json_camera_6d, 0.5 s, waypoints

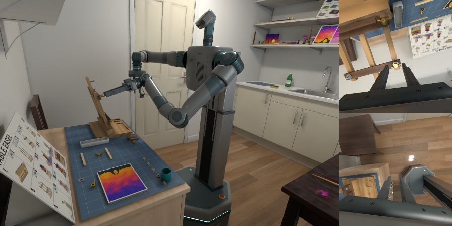R -253 -167 1474, -5 95 31, 96 -4 29, 30. L -364 -109 1090, -83 39 -40, 49 18 -85, 46. Base. Camera 1324, 5 -95 -31
{"right": {"position": [-0.253, -0.167, 1.474], "rotation": [-0.285, -0.307, 0.908, 0.957, -0.045, 0.285], "gripper": 0.030}, "left": {"position": [-0.364, -0.109, 1.090], "rotation": [0.261, 0.905, 0.337, 0.489, 0.177, -0.854], "gripper": 0.046}, "base": [0.000, 0.000, 0.000]}

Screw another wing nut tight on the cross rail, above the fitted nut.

{"right": {"position": [-0.253, -0.167, 1.473], "rotation": [-0.285, -0.308, 0.908, 0.957, -0.044, 0.286], "gripper": 0.030}, "left": {"position": [-0.378, -0.103, 1.083], "rotation": [-0.327, 0.250, 0.911, 0.446, 0.891, -0.084], "gripper": 0.046}, "base": [0.000, 0.000, 0.000]}
